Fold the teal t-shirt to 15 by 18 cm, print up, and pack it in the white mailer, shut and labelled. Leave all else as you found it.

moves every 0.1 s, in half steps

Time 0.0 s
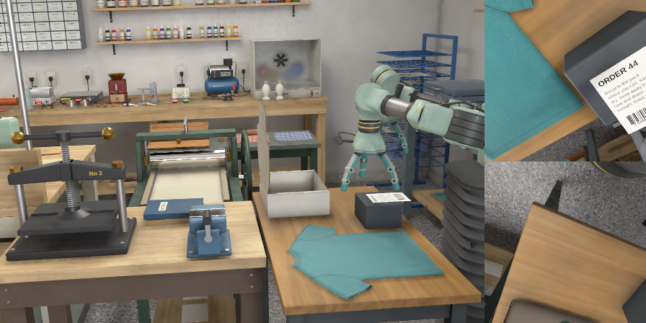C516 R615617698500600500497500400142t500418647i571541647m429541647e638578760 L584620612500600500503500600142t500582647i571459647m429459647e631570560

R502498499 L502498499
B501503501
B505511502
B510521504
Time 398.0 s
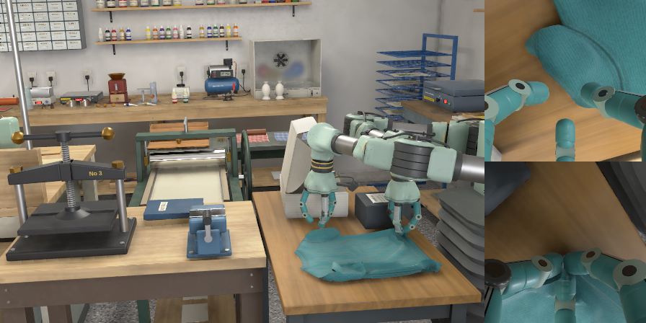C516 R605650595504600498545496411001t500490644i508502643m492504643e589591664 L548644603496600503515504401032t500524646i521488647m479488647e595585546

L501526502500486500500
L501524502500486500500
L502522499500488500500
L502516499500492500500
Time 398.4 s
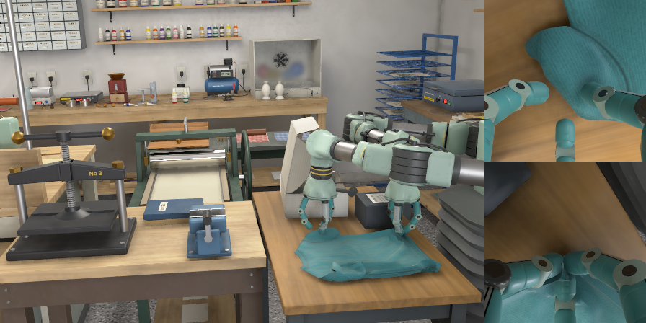C516 R605650595504600498545496411001t500490644i508502643m492504643e589591664 L548649603496600503523504403032t500524646i521488647m479488647e595588547

L501510498500494500500
hold
hold
hold
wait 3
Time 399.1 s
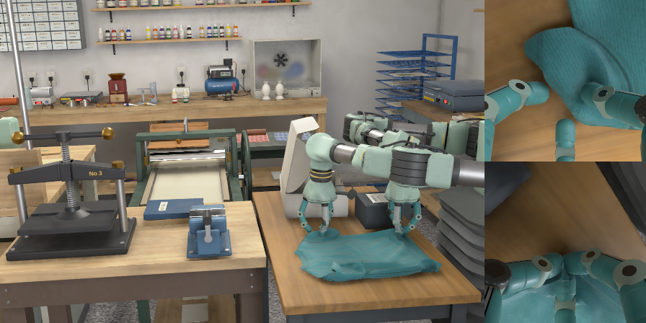C516 R605650595504600498545496411001t500490644i508502643m492504643e589591664 L547651603496600503525504403032t500524646i521488647m479488647e595589547

L505498496
hold
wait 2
Lt500501500i501500500
L501500498
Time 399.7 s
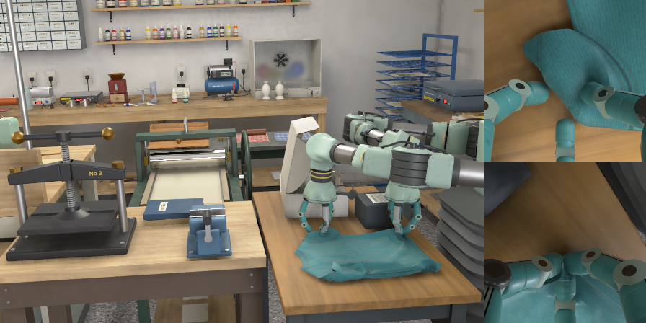C516 R605650595504600498545496411001t500490644i508502643m492504643e589591664 L548651603496600503525504403032t500524646i521488647m479488647e595589547

L501502498
L503504497
L503504497
L503504497
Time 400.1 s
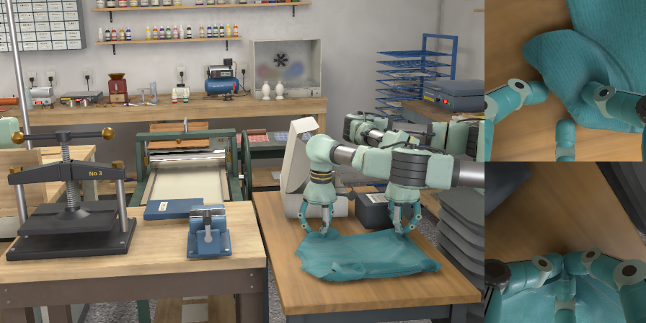C516 R605650595504600498545496411001t500490644i508502643m492504643e589591664 L547652603496600503525504403033t500524646i522488647m479488647e595590547

L501504498
L504504499
Lt500502501
L503504497
L503504495i499500500m501501500
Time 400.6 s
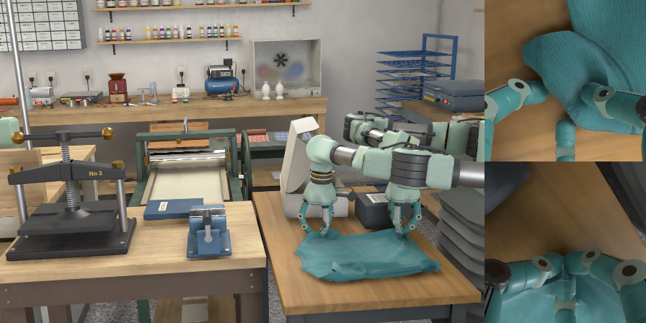C516 R605650595504600498545496411001t500490644i508502643m492504643e589591664 L548652603496600502525503403033t500523646i522488647m479488647e595590547

L502502493t500496499i493504497m507504497
L502502493t500498501i497502500m503502500
L502502493t500496499i493504497m507504497
L502502493t500487494i483510491m518510490
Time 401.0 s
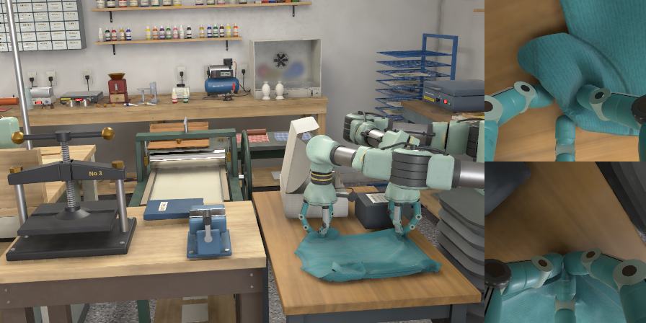C516 R605650595504600498545496411001t500490644i508502643m492504643e589591664 L548652602496600502525503403019t500519645i515491644m485492645e594590546

L502502493t500479489i473516482m528516481
L504502493t500481490i477513484m523513483
Li482510487m519511487
L504500493t500485492i482510487
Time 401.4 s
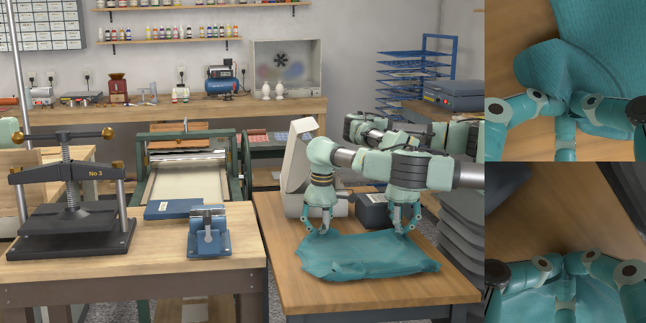C516 R605650595504600498545496411001t500490644i508502643m492504643e589591664 L548653601496600503525504403002t500512642i507496641m493496641e594590545

L503502491t500485492
L503502489t500484491i481511486m520511485
L503502489
L503502489t500484491
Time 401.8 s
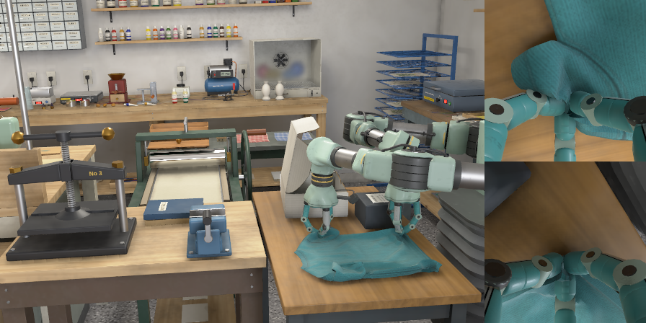C516 R605650595504600498545496411001t500490644i508502643m492504643e589591664 L548653600496600503525504403002t500511642i507496641m494496641e594590543

Lm520512485
L503504495
hold
Lt500484491
hold
Li480512485
hold
hold
Lt500483490m521513484
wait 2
R501496498502500499500 L503500495
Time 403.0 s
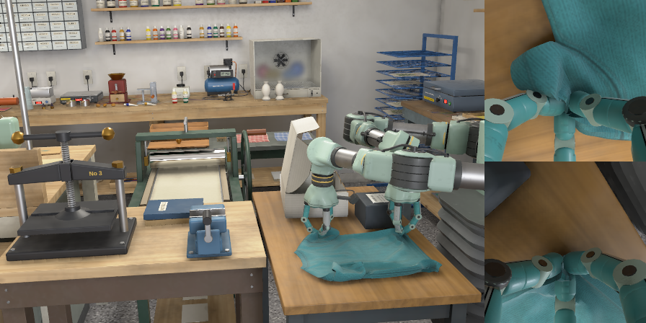C516 R605650595504600498545496411001t500490644i508502643m492504643e589591664 L548653600496600503525504403002t500511643i507496642m494496642e594590543

L502494493
R503492495504500501500 L503486489502502499500
R504490493 L504478484
R503488491504500501500 L505470482504504501500i479512484
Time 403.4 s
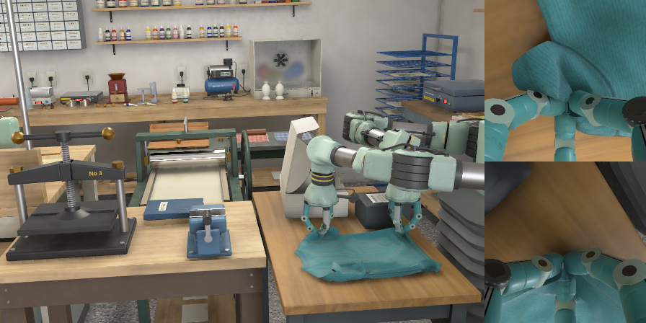C516 R605649595504600500545498411001t500490644i508502643m492504643e588590663 L548651598496600503524504403002t500511643i507496642m494496642e594589541

R503486491504500501500 L507466481506504500500
R503486491507500502500 L505466482506504500500t500482489
R503488489507500502500 L504468480506504500500
R503488489507500502500 L504470478506504500500
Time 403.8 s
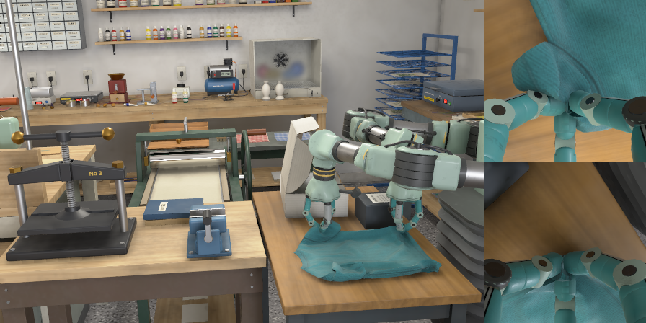C516 R605648593503600503545502411001t500490644i508502643m492504643e587588659 L548646595496600507522508403002t500511643i507496642m494496642e593586535

R503488489506500500500 L505472474506504500500
R502486487507500502500 L504472472508504500500
R504486484507500502500 L505472467509504502500
R503488482507500502500 L504474465511504501500
